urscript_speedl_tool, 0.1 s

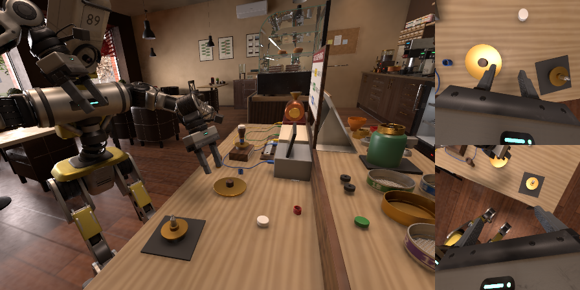R -317 62 506, 41 90 11, 26 0 -97, 110. L -31 287 559, 32 91 -25, -62 0 -78, 48. Base. Camera 406, -2 36 93, 100 6 0

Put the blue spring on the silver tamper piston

speedl(in_tool([0.000, 0.000, 0.000, 0.00, 0.00, 0.00]), a=5) # right
rq_move(0) # right
speedl(in_tool([-0.011, -0.235, 0.025, 0.26, 0.05, -0.55]), a=5) # left
rq_move(144) # left
set_base([0.000, 0.000, 0.00])
